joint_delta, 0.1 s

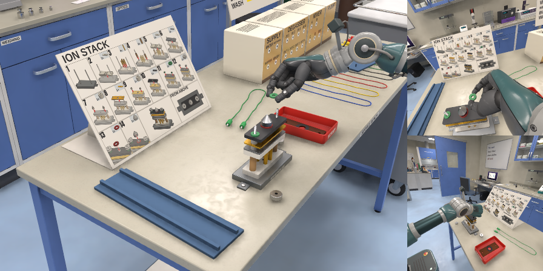R joints 127 116 -118 113 -85 44 -137, 446 -422 182, 40 65 -65, 85 -52 1, 6, tips 14 32 124, 16 62 125, 7 44 67, -10 42 59, -22 40 54. Torso joints 676. Base. Camera 167 528 636, 38 -78 -50, -90 -44 0

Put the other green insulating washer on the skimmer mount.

R518533469474586486402494t500505499i500496499m500500501r500500501l500500501 B500500500
